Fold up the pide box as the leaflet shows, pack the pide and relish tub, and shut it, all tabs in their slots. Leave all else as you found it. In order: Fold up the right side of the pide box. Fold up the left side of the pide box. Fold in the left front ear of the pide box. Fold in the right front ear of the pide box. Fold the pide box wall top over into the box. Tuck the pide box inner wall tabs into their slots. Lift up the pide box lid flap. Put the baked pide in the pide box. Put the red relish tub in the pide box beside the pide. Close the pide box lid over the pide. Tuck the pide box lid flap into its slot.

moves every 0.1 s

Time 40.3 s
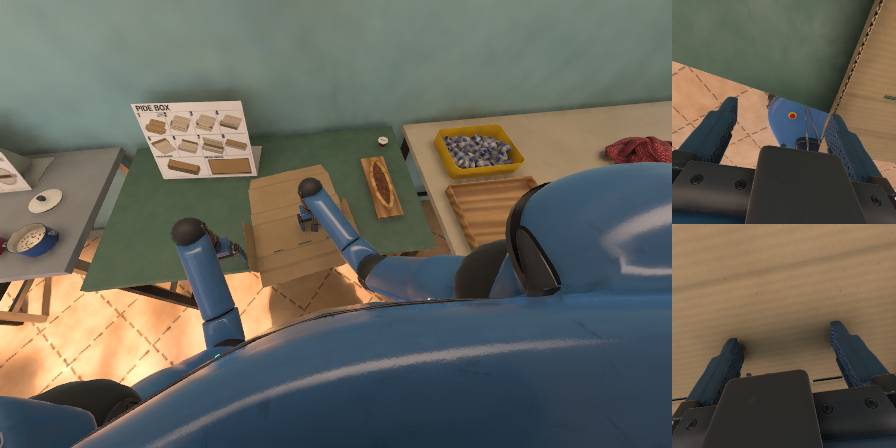C562 R482698356500600500595500530094e528643292 L411682312499600501595500530094e441650242

L495503495503500501500
L491506487505501501500
L493513484504501501500
L498520485501500501500
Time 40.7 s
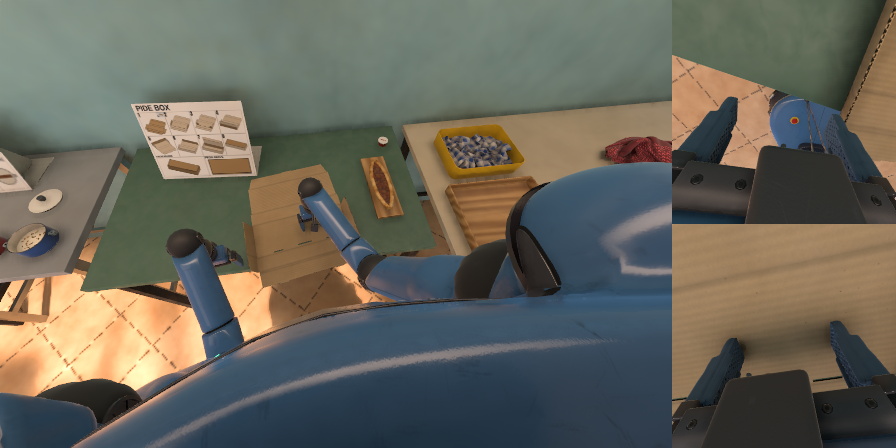C562 R482698357500600500595500530094e528643292 L409685307498600506596500529094e444651236

L503524490498500500500
L508524497496500499500
L516517503495500498500
L522508507496500499500
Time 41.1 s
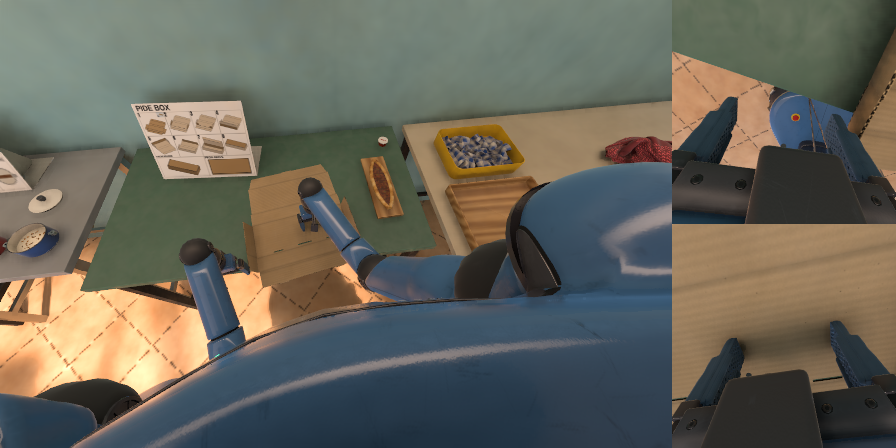C562 R482698356500600500595500530094e528643292 L413694304499600501596500529094e446651232

L521503507498500499500
L517502506
L514502507
L513502508
